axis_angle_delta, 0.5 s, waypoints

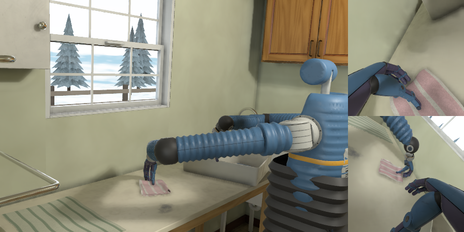R 573 96 170, 0 0 -100, 87 50 0, 116, tips 15 -27 139, 23 111 142, 6 111 142, -11 112 138. L 804 284 17, -6 4 -100, -87 50 7, 56, tips 15 -7 144, 23 -77 142, 6 -77 142, -10 -78 138. Camera -521 1585 703, 66 -73 -16, -73 -68 5

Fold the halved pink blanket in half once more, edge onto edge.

right position: 0.0 0.0 0.0; thumb: 0.0 0.1 0.1; index: 0.0 0.0 0.0; middle: 0.0 0.0 0.0; ring: 0.0 0.0 0.0
left position: -0.8 0.5 -0.4; rotation: 0.52 0.85 0.02 3.0; gripper: 3.5; thumb: 0.0 -1.0 0.1; index: 0.0 0.9 0.0; middle: 0.0 1.1 0.0; ring: 0.0 1.2 0.0
